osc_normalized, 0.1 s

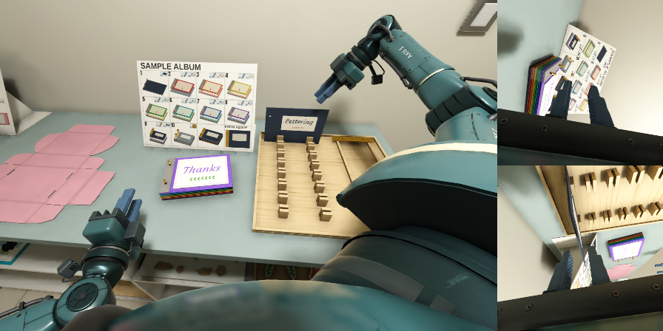R 456 -589 202, 38 42 -83, -79 61 -5, 24. L 473 5 114, 88 -47 -9, 12 2 99, 26. Base. Head -36 44. Camera 96 -48 486, 58 -42 -70, -59 -81 0

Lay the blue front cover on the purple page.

[-0.002, -0.012, -0.002, 0.003, -0.006, -0.020, 0.56, 0.000, 0.000, 0.000, 0.000, 0.000, 0.000, 0.53, 0.000, 0.000, 0.000, 0.000, 0.000]
